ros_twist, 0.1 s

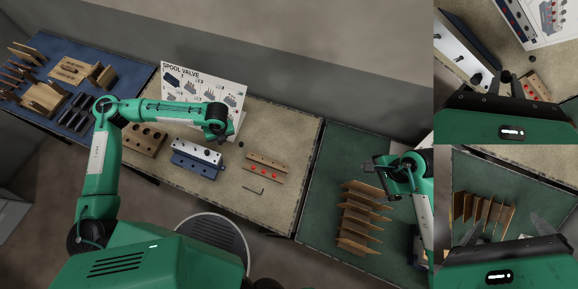R 502 -517 232, 0 0 -100, 92 39 0, 110. L 529 32 166, 1 0 -100, 58 -82 1, 23. Base. Camera 209 -113 942, 36 18 -92, 31 -95 -7

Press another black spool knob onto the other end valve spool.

right_twist: {linear: {x: 0.000, y: 0.000, z: 0.000}, angular: {x: 0.00, y: 0.00, z: 0.00}}
right_gripper: {position: 0.110}
left_twist: {linear: {x: -0.035, y: 0.207, z: 0.085}, angular: {x: 0.03, y: 0.01, z: -1.01}}
left_gripper: {position: 0.000}
cmd_vel: {linear: {x: 0.000, y: 0.000}, angular: {z: 0.00}}
